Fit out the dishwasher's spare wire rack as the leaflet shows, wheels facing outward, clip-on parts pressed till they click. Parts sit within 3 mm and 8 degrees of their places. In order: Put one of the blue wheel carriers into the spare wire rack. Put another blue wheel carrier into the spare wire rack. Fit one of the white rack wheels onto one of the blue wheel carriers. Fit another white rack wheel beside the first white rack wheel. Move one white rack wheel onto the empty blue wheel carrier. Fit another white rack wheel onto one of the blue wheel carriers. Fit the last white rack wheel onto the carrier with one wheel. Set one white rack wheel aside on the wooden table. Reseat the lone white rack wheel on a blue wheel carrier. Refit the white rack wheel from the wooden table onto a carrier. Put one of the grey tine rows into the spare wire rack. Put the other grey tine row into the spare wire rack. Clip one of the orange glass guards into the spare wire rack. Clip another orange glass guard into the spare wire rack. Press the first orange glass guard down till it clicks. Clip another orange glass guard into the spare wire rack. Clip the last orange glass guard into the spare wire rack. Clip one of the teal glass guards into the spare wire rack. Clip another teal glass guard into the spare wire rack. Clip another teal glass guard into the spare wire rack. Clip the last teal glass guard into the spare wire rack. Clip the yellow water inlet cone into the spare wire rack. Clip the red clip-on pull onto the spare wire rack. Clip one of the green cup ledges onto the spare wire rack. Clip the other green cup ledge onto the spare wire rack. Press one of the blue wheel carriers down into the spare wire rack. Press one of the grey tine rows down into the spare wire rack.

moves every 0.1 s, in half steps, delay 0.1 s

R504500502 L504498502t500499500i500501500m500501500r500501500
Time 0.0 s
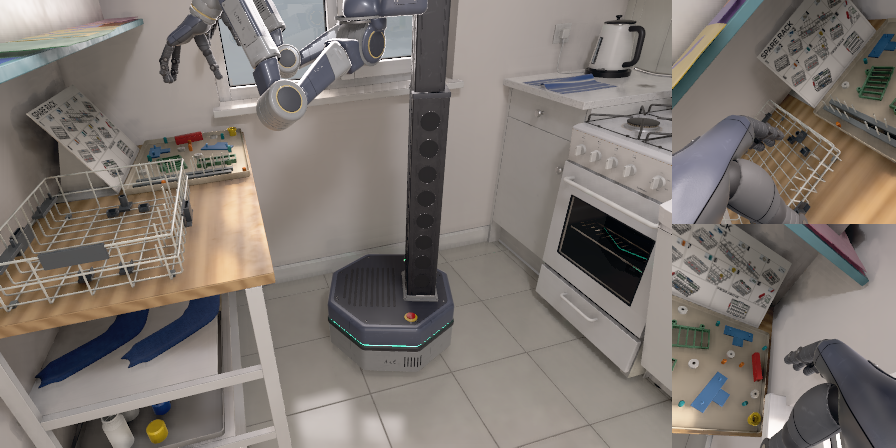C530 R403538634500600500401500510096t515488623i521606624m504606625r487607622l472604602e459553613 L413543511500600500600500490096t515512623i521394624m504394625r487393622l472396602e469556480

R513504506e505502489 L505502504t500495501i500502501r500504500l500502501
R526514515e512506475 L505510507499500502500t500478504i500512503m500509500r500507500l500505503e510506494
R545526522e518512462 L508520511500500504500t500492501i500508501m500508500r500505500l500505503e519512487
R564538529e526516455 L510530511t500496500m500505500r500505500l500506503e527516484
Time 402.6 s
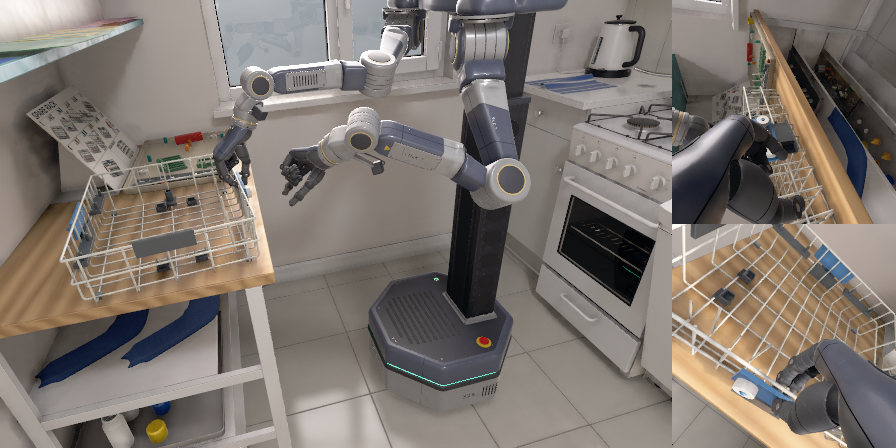C530 R437602483515599506408516465000t515541623i523556624m505556625r490542557l479540552e525550520 L469602460435572475536500407028t514483624i516424626m506457574r490460566l479461560e579593441

R500510504
R502514505
R502516505
R502520505
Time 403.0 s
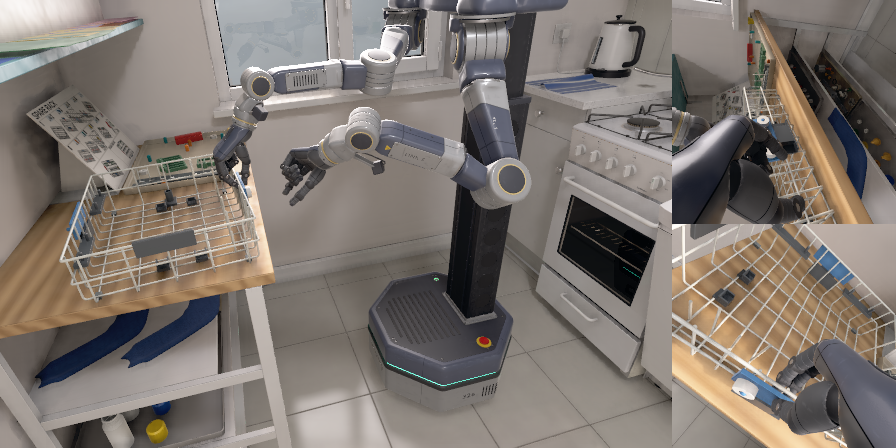C530 R437602483515599506408516465000t515541623i523556624m505556625r490542556l478541551e524549520 L470602460435572475536500407028t514483624i516424626m506457574r490460566l479461560e579593441

hold
Ri498486494m500483491r500501500l500501500
hold
hold
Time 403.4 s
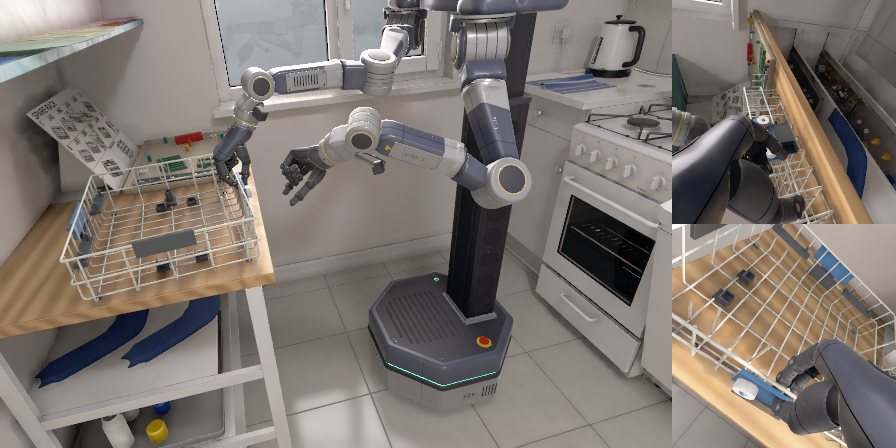C530 R437602483515599505408516465000t514541624i523555624m504555625r490543556l478542551e524549520 L470602460435571475536500407028t514483624i515424626m506457574r490460566l479461560e579593440

R502522505
R502526505
R504530506
R504532506
R504532506
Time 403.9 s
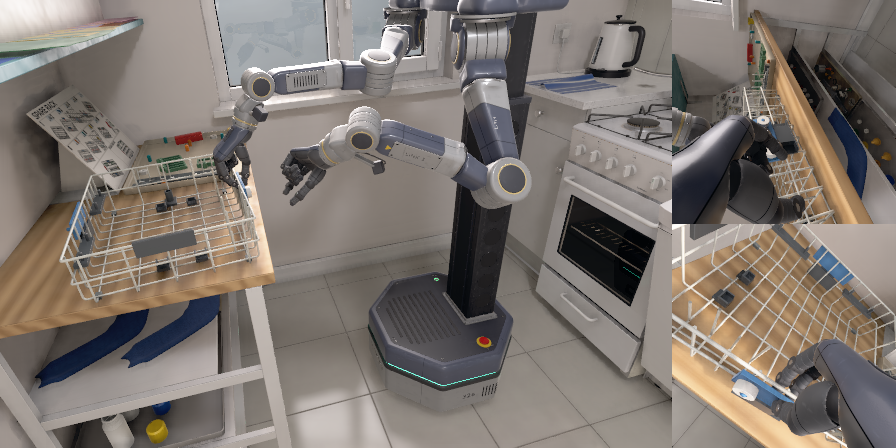C530 R436603482514599505408515465000t514540624i523554623m503554624r490543556l478542551e524550520 L470602460435571475536500407028t514483624i516424626m506457574r490460566l479461560e579593440

hold
hold
R505524507t505530486i498492497m502488494r500500499
R505516507t504522490i499496498m502491496
R505508504t503517493i499498499m502493497
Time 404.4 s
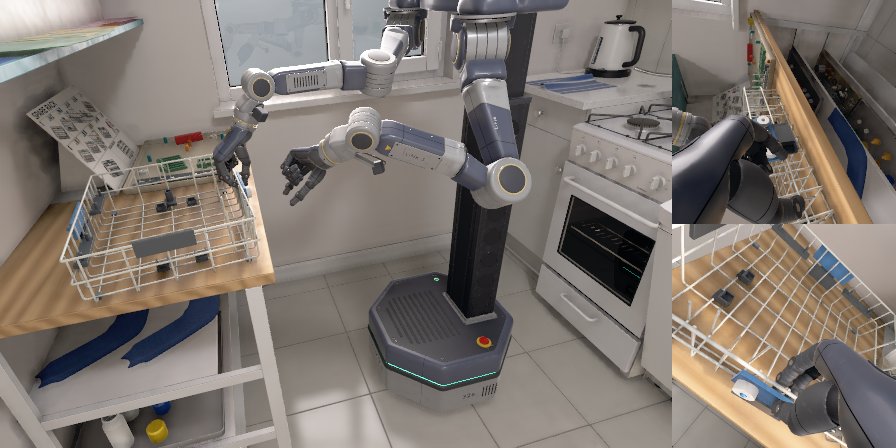C530 R436603482515599505408516465000t514539624i523554623m504554624r490543556l478542551e524550520 L470602460435571475536500407028t514483624i515424626m506457574r490460566l479461560e579593440

R505500504t502514495i500499500m501495498
R505496504t502511496i500500501
R505492504t501509497m500496498
Rt501508498i500500499m500496499
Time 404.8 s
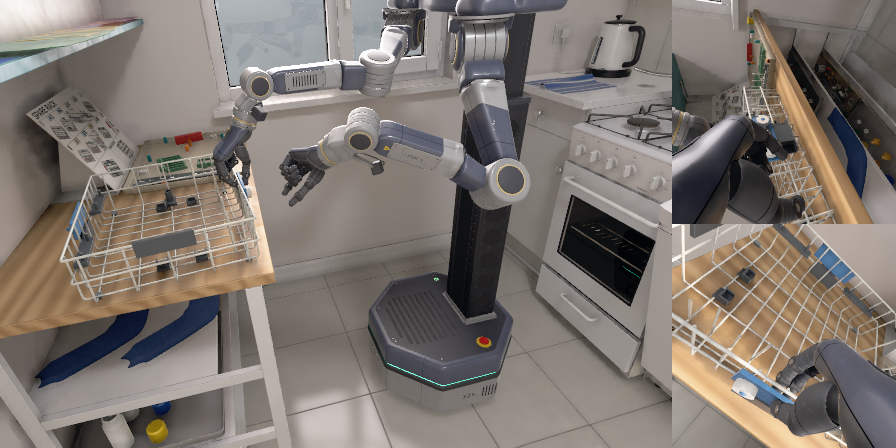C530 R437602483516599506408517465002t515539624i523556624m506555624r490543556l478542551e524549520 L469602460435572475536500407028t514483624i516424626m506457574r490460566l479461560e579593440

Rt500507498i500499499m500496499
Rt500504499i500501500m500498500r500500501
Rr500499502l501499501
Rt500503499r500499503l501499502
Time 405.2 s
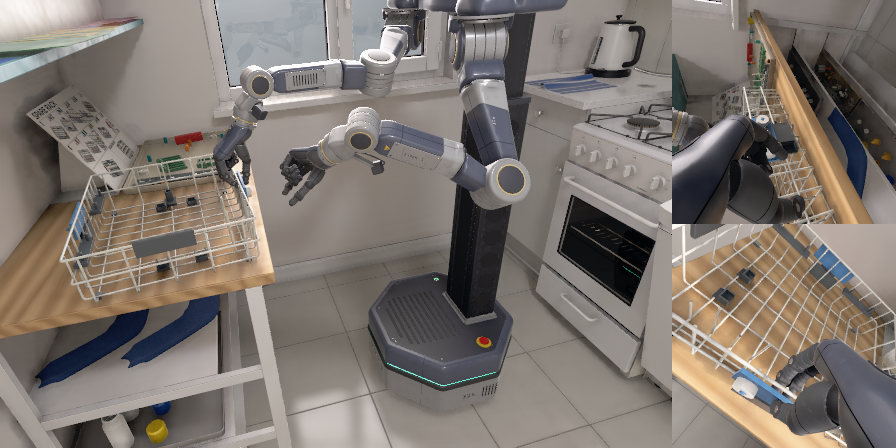C530 R437602483516599506408517465003t515538624i523558624m506556625r490543556l478542551e525549519 L469602460435572475536500407028t514483624i515424626m506457574r490460566l479461560e579593440

R501496503r500499503l501499502
R500494504l501499502
R500494504
R500494504
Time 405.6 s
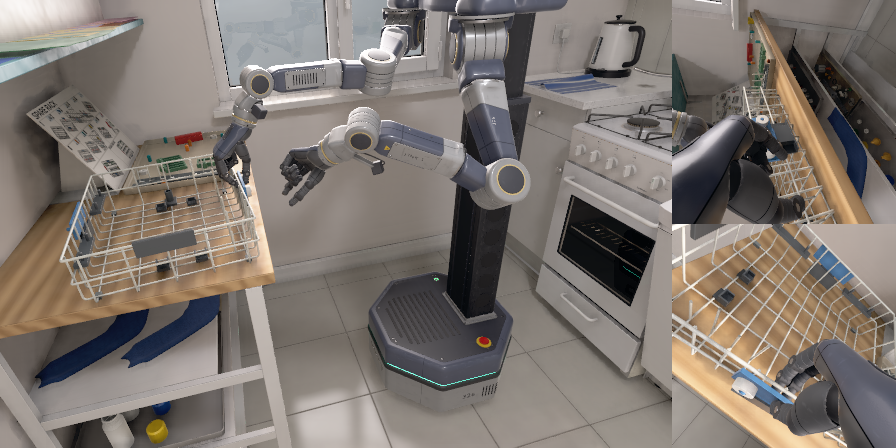C530 R437601483516599506408517465004t515538624i523558625m506556625r490541559l479540554e525549519 L469602460435572475536500407028t514483624i515424626m506457574r490460566l479461560e579593440

hold
Rt501504499i500499500m500496498
Rt501505499
Ri500498499
hold
R501500503
R501504503
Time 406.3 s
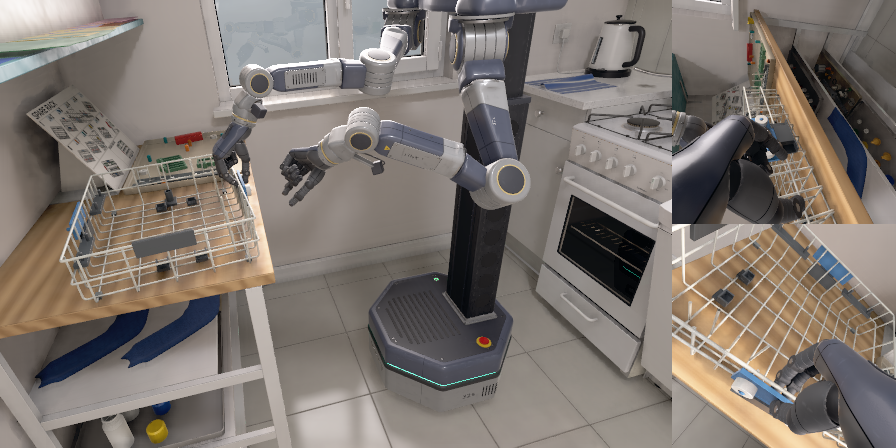C530 R437601483516599506408517465003t515538625i524558624m506556625r490541560l479540554e524549519 L469602460435572475536500407028t514483624i516424626m506457574r490460566l479461560e579593440

hold
R503502504t500504499m500497499
R503502504t500501499i500500501m500499499
Rt500499500i500501500m500501500
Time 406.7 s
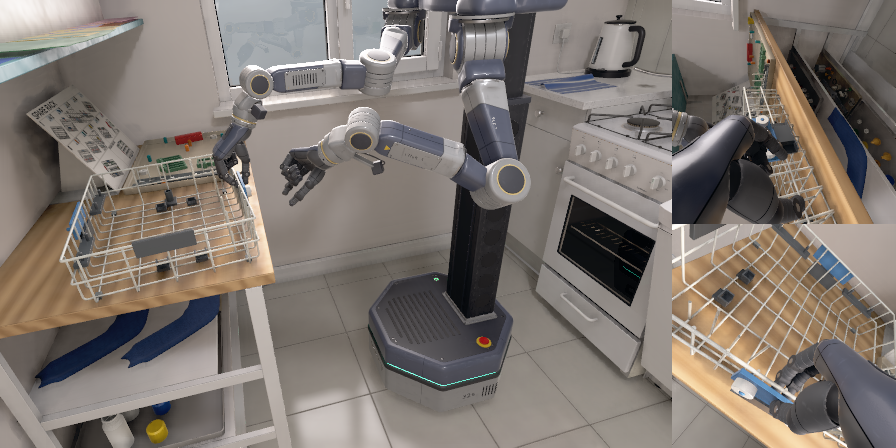C530 R437601483516599506408517465003t515538625i524557624m506556625r490541560l479540554e524549519 L469602460435572475536500407028t514483624i516424626m507457574r490460566l479461560e579593441

Rt500498500i500503500m500502500
Rt500497500i500504500m500504500
Rt500496500i500505500m500505500
Rt500491500i500512501m500508500r500500502l500500502
